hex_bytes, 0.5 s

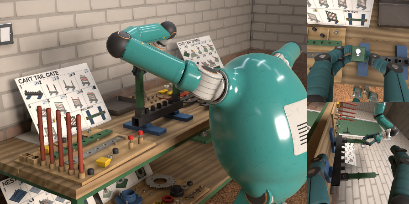R 320 561 1980, -85 -21 -48, 27 -96 -7, 126, tips 0 -75 146, 12 74 147, -12 74 147. L -61 407 1852, -50 82 29, 55 4 83, 18, tips 0 19 145, 12 -16 147, -12 -17 146. Base. Camera 1523, 0 28 96, 100 1 0

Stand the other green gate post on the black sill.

8008008008008008000008008008008008008008008008007C380E843800800800F86800800800800800800800800800800800800
